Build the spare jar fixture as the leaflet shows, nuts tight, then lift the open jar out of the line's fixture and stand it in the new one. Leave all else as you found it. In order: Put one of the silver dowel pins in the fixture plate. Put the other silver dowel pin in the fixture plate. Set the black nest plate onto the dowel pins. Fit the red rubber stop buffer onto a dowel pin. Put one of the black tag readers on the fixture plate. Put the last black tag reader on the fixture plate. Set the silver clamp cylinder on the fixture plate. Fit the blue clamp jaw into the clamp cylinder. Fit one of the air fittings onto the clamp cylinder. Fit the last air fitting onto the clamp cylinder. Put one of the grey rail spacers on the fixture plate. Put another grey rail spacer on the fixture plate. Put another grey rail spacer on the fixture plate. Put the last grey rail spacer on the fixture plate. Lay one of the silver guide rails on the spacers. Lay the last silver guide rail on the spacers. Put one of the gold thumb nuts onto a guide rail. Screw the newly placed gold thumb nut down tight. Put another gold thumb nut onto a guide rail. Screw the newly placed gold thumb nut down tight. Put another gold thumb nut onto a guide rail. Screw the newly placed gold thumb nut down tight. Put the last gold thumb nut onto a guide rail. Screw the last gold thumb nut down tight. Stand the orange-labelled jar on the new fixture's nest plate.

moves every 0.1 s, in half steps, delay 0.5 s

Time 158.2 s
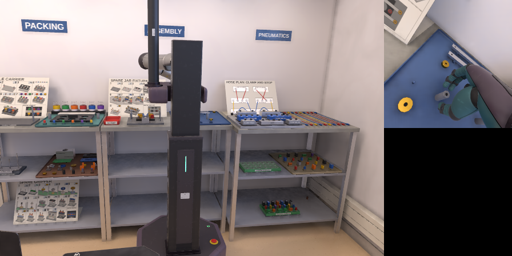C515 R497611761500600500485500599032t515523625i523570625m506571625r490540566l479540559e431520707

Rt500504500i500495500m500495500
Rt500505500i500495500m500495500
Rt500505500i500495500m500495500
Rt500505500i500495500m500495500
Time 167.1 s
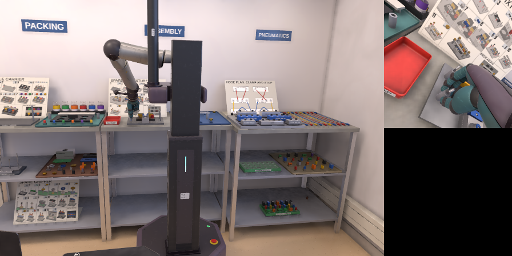C515 R402608720496600505485494599009t515534625i524559626m506557625r490543556l478542551e405504622

R584422531r500499504l500499503
R626446548498500500500i500503499l501498505e492504541
R657472559m500501500r500500502
R670486565496500499500l501499503
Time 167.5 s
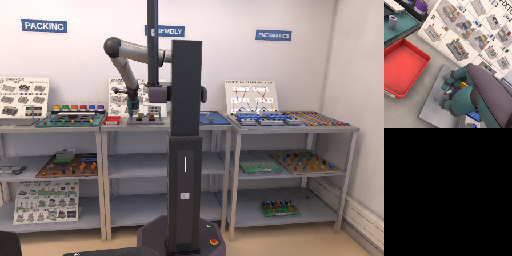C515 R403604720496600505485494599017t515531625i524563626m506562625r490542557l478542552e405499622

R674492567r500500502l500500502
R676496568498500498500r500500502
R678498568498500498500r500500502l500500501
R678498566
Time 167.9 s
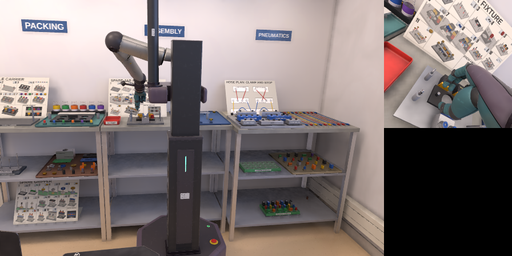C515 R419594726497600505485495599031t515524625i524570625m507571625r490541562l479539557e405496627

R678498566498500500500r500499501
R678498566498500500500r500499501
R678500566498500498500e582548691
R678500564498500498500e600544679
